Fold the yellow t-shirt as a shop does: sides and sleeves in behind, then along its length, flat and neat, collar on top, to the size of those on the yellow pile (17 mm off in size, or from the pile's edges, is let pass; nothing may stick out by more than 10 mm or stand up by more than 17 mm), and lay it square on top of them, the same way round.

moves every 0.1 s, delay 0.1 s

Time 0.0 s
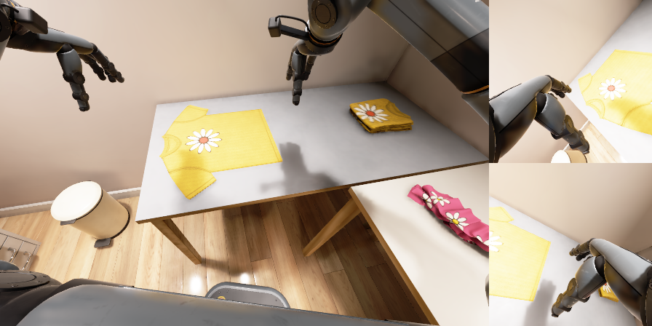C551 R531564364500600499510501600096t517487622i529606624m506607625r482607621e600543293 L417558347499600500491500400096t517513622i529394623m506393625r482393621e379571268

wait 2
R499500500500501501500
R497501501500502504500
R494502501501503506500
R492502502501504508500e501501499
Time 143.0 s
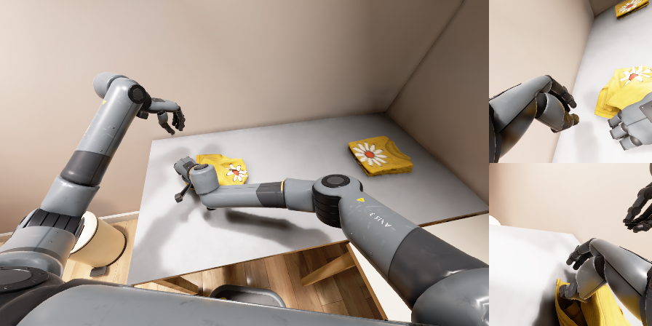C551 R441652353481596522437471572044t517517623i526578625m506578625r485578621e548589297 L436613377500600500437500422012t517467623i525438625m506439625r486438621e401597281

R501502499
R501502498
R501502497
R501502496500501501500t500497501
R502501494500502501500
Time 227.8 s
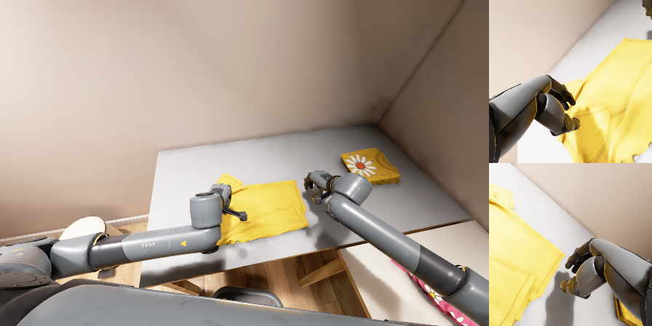C551 R563657341500600502480498598026t517525624i525567625m506568625r486568621e613597239 L483652322500600500494500400026t517474623i525432625m506432625r486432621e396601267

hold
R493501497498500500500i500501500r500501500 L514504500499499500500t500503500i500497500m500497500r500497500e512507509
R485502494497500500500t500499500i500502500m500501500r500502500 L528507501
R483503493497500500500 L534509501498498500500t500505500i500495500m500495500r500495500
R484505493497500499500m500501500 L531510500498498500500t500502500i500498500m500498500r500498500
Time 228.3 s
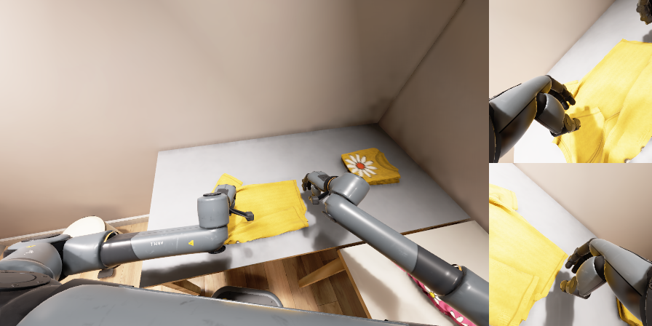C551 R560657340500600500480500598027t517525624i525568625m506568625r485569621e613598240 L488654323500600499495499400030t517476623i526430625m506430625r485430621e401604270

R485505493497500499500t500499500 L528509500499498500500t500504500i500496500m500496500r500496500
R486505494497500500500t500499500i500501500m500501500 L524509500499498500500t500502500i500498500m500498500r500498500
R487506495498500500500 L520510501499498500500t500504500i500496500m500496500r500496500
R490507496498500499500 L516511500498499500500t500502500i500498500m500498500r500498500e516505506
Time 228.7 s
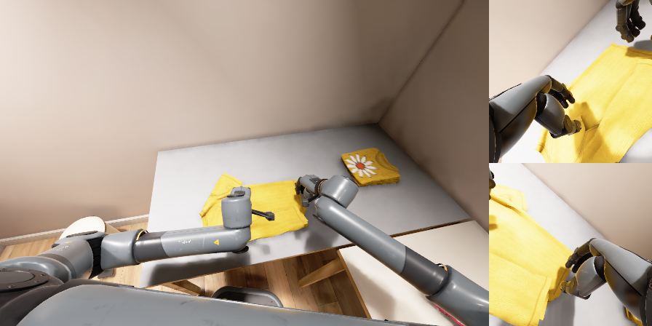C551 R553660336501600496480504598029t517524624i526569625m506569625r485570621e610601241 L501658323500600496498496400038t517480623i526426625m506426625r485426621e413611273

R491508497 L512511500498499500500t500503500i500497500m500498500r500498500e511503505
R493508498498500500500 L507511501
R495509499 L503512500500499500500i500499500m500499500r500499500
R495511499499500500500 L501513500499499500500
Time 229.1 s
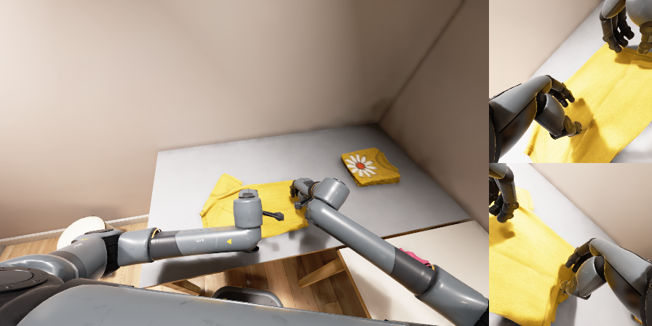C551 R550663335502600493480507598030t517524624i526570625m506570625r485570621e607604242 L506663323500600494500494400043t517483623i526423625m506423625r485423621e419613275

R496513499499501500500 L500514500499499499500
R497514500 L500514500
R497513500499501500500 L500513500500499500500
R499511500 L500511500499499500500
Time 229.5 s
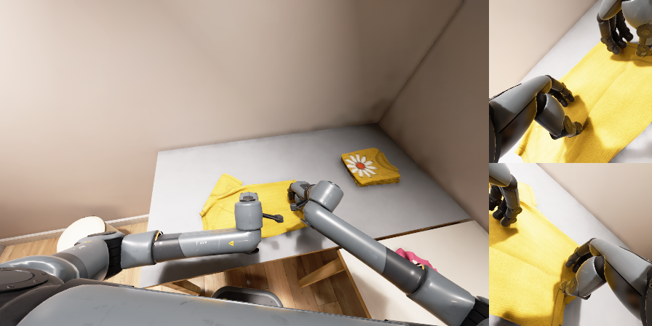C551 R548668335501600491481509598030t517524624i526570625m506570625r485570621e605606243 L506669323500600493501493400044t517484623i526423625m506423625r485423621e420614274

R499509500498501499500 L500508500
R500507500497501499500 L500506500498500500500
R500504501497500500500 L500504500
R500502501498500500500t500499500r500501500 L500503501499500500500r500499500
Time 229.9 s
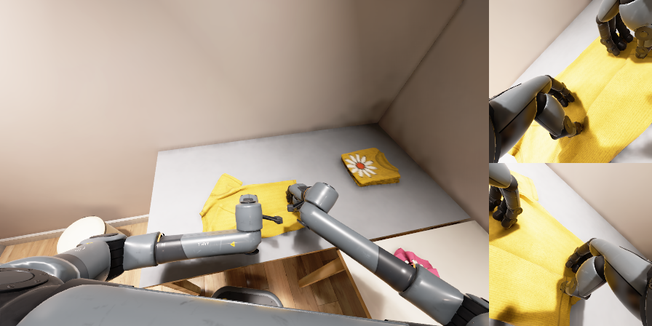C551 R547672335502599488483512598030t517524624i526570625m506570625r485570621e603607244 L506673323500600491502491400044t517484623i526423625m506423625r485423621e421615273

R500501500
R500501499t500498500i500501500m500501500r500501500 L500501499t500501500i500498500m500498500r500499500
Rt500499500
R500500499t500498500i500502500m500502500r500502500 L500501499t500502500i500497500m500497500r500499500
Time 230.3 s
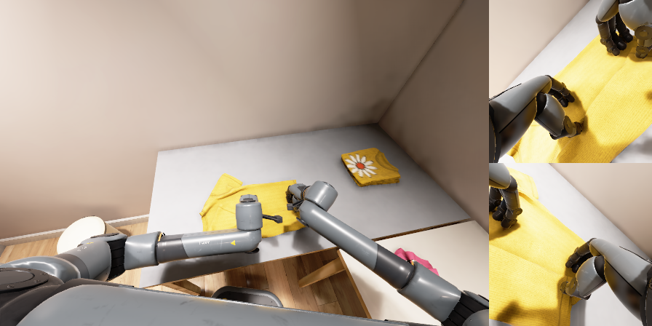C551 R547673335502599487483514598031t517523624i526570625m506570625r485571621e603607245 L506673323500600490502490400044t516484623i526423625m506423625r485422621e421615274

R500500498i500503500m500502500 L500501499500499500500
R501501498501500500500t500498500i500503500m500502500r500502500 Lt500502500i500496500m500497500r500498500
R501501498t500497500i500504500m500503500r500502500 L500501499m500497500
R500500498501500500500 L500501498t500502500i500496500m500496500r500497500
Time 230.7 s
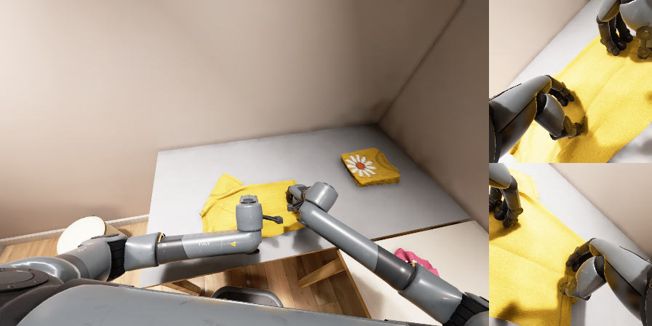C551 R548673334502599487483513598035t517521624i526573625m506572625r485573621e603607244 L507673323500600491502491400048t516486623i526421624m506421624r485421621e421615273

R500500498t500496500i501506500m500505500r500504500 Li500496500
R501501498501500500500t500498500i500504500m500503500r500502500 L500501499t500503500i500496500m500496500r500497500
R501501497t500495500i501507499m500505500r500505500 L500501499501499500500i500496500
R501500497t500497500i500504500m500502500r500502500 L500501498t501503500i500496500m500496500r500498500
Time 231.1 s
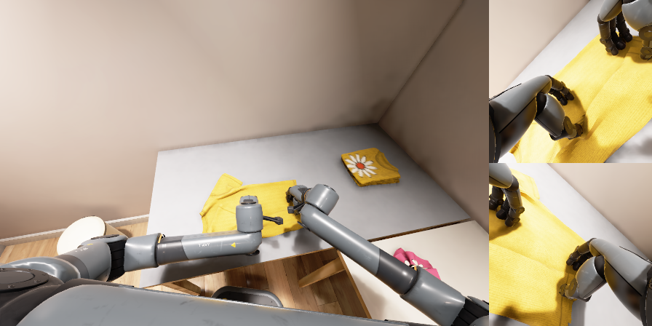C551 R548673333502599489483511598043t516518624i526577625m506577625r485576621e603607243 L507673322500600491502491400053t516487623i527417624m506417624r484418621e421615273

R500500497501500500500t500494500i501508499m500506499r499506500 Li500496500m500496500r500498500
R500501497t500497500i500504500m500503500r500503500 L500501499t500503500i500496500m500496500r500497500
R500501496501500501500t500493500i501509500m500509500r499507500 L500501498t500503500i500496500m500496501
R501500496t500497500i500504500m500503500r500503500 L500501498500499500500t500503500i500496500m500496501r500497500
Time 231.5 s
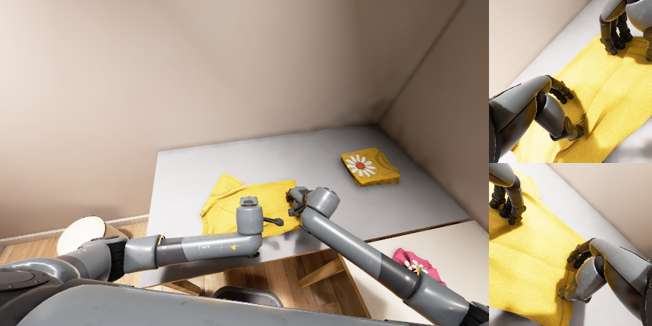C551 R548673332502599490483510598054t516513624i527584624m506582624r484581621e604607241 L507673321501600492503492400060t517490623i527414624m506414624r484416621e421615272

R501500495501500500500t500493500i501508500m500508500r499507500 L500501498t500504500i500496500m500495501r500497500e499499502
R501501495502500500500t500497500i500504500m500504500r500503500 L500501498i500496500
R500501495t500492500i500505500m500509500r499507500 L500501498500500500500t500504500i500496500m500495500r500497500
R501500496501501500500t500492500m500510500r499508500
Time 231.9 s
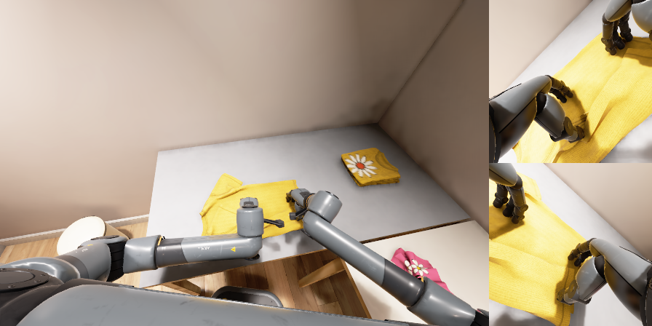C551 R548673330501600492483508598067t516507624i528592624m506589624r484587621e604607238 L507673320501600493504492400067t517494623i528410625m506410625r484412621e421615273

R501500497m500510500 L499501499500500500500
hold
L500501500i500501500
Rm500501500 Li500503500m500500501
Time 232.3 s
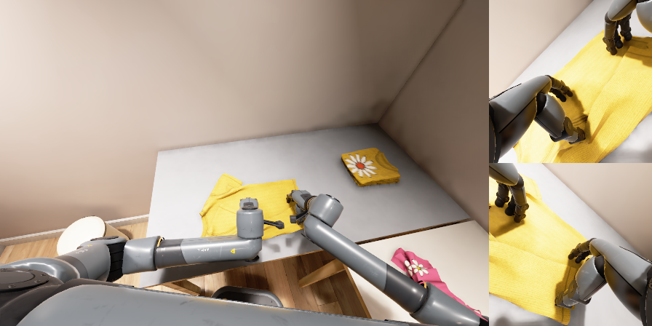C551 R548673329501600493484507598081t516499624i528594624m506599624r483595622e604607236 L507673320501600493504493400073t517496623i528407625m506407624r484410621e421615272

Rm500499500
Rm500498500 Li500503500m500500501
Rm500498500 Li500501500m500501500
Rm500497500
Rm500497500 Lm500501500
Rm500497500 Lm500501500
hold
Rm500498500 Lm500502500
hold
R500499501498500500500 L500500500498500500500m500502501
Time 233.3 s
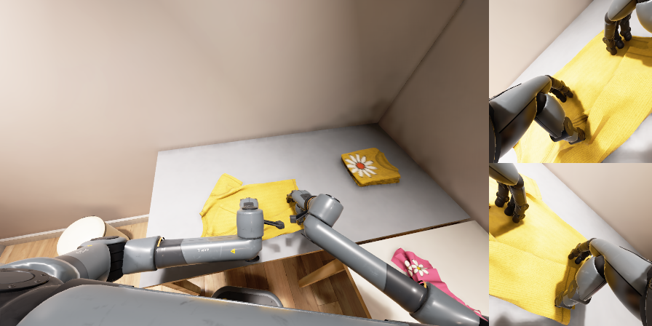C551 R549673329501600493484507598079t516499624i528594624m506595624r483595621e605607236 L507673320501600493504493400071t517496623i528410624m506409624r484410621e421615272

R500497502494500499500m500499500r500499500e503496513 L500498501494500500500
R499496502492500499500 L500497502492500500500
R499496502493500499500i500498500m500499500r500501500 L500497502493500500500t500499500i500501500m500502500r500501500
R499498503494500499500t501502500i500497500r500496500 L500498501495500500500
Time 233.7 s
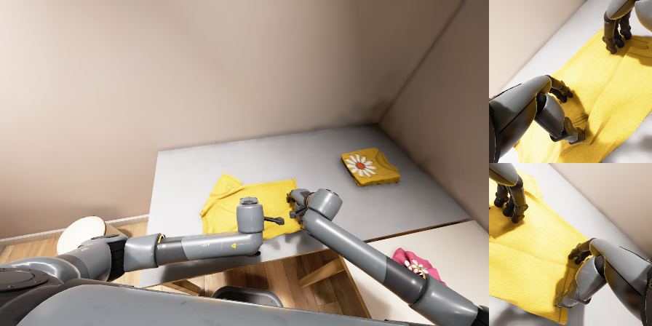C551 R548672329502599486484514598079t516499624i528594624m506594624r483594621e605606240 L507672320501599487504487401070t517496623i528410624m506410625r484410621e421615273

R499499503494500499500t501507501i500494501m500498500r501492500 L500499501496500500500i500502500
R499499504495500499500t500505500i499494500m500495500r500496499 L500500503497500500500t500498500r500505500
R499500507495499499500t500504499m500494500r500496500 L500500504497501500500t500491500i500505500m500502499r501506500
R499500508495499499500t500507499i500495500m500490500r500496500 L500500504t500497500i500504500m500503500r500502500
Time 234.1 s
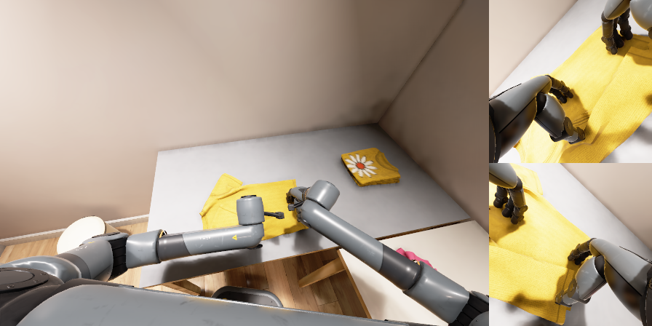C551 R548671330504598478484522596070t517504624i527589625m506592624r484589621e604606245 L507672321501598480504480402067t517496623i527412624m506412625r484412621e422615274

R499500508496500500500t500504500i499494500m500495500r500494500 L499500505498501499500t500498500i500502500m500501500r500504500
R499500507497500500500t500508500i499494500m500492500r501490500 L499500505t500495500i500505500m500503500r500505500
R499500507497500499500i499494500r501490500 L499500504499501500500t500498500i500503500r500503500
R499500506t500510500i500495500m500490500r501489500 L500500502t500496500i499506500m500505500r500504500
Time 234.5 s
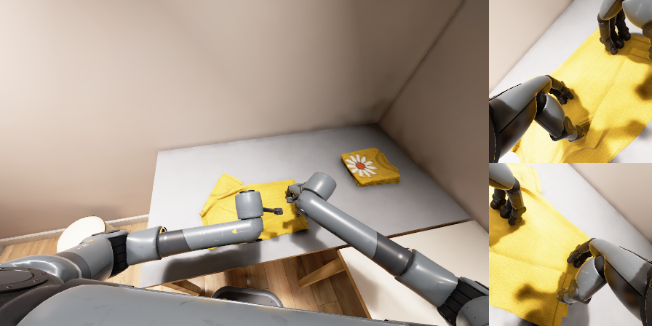C551 R548672333504596472483528594056t517510624i527582624m506583624r484583621e603606251 L506672322501597478503478403059t517490624i527416624m506415625r484418621e422614275

R499501505499500500500t500510500i500495500m500495500r500495500 L500500502499501500500t500496500m500505500
R500502502503500501500t500509500i500495500m500496500r500495500 L500501501502500500500i500504500m500505500r500503500
R501502500510500502500t500503500i500495500m500496500r500496500 L500502499508500500500t500498500i500501500m500501500r500504500
R501503498515500502500t500503500i500496500m500496500 L500503497512500500500t500494500i500504500m500501500r500505500
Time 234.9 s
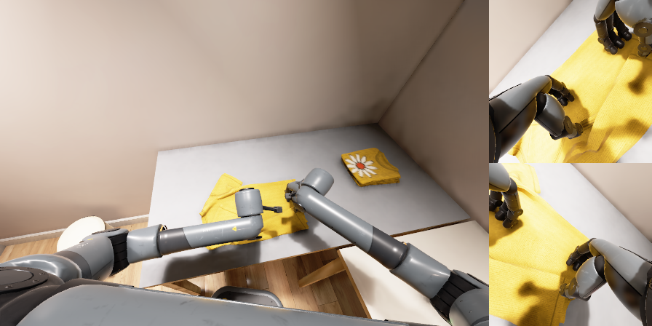C551 R547672335505596472483529594038t517521623i526575624m506575624r485573621e602606252 L506672323501598478502478402048t517485624i526421624m506420624r485421621e422614275

R500503497517500502500i500496500m500496500 L500503497513500500500t500499500i500501500r500503500
R500502497513500502500t500504499i500499500m500501500r500498500 L500503498509500500500t500495500i500503500m500503500r500503500
Rt501510498i500495499m500498499r500497500 L500502499504500500500t500491499i500505500m500505500r500503500
R500501500t501514497i499493499m500497499r500497500 Lt500493499m500504500r500502500
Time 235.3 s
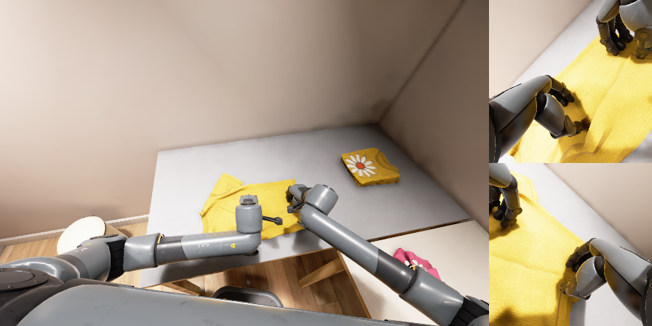C551 R547673335501600493483508598031t517524623i526570624m506571624r485569621e603608242 L506673323500600494502494400043t517482624i526424624m506422624r485426621e421615273

R500501499t501509498i500495499 L500501500t500498500i500501500m500501500r500499500
Rt500503499m500499500 L500500499t500508500i501494500m500496500r499494500
R500500498501500500500t499495502i500502501m500500501r500501500 Lt500505500i500497500m500499500r500497500
R500500498t499487502i501508501m500505501r499507500 L500500498500499500500t500508500i501494500m500496500r500495500
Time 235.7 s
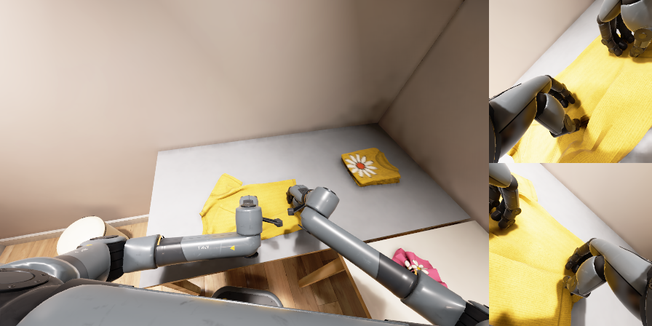C551 R548673334501600493483507598015t518535621i525565623m506568623r486566621e603608241 L506673323500600495502495400036t517478623i526426624m506424624r485426621e421615272

R501500498t499490502i500505501m500502501r500504500 Lt500502500i500499500m500501500r500499500
R501500498t500489501i501507500m500505500r499507500 L500500499t500506500i500495500m500496500r500495500
R500500497t500496501i500502500m500502500r500502500 L500500499501500500500t500501500i500500501m500500501r500499500
R500500497t500493500i500505500m500505500r500505500 L500500498t500505500i500495500m500495500r500495500
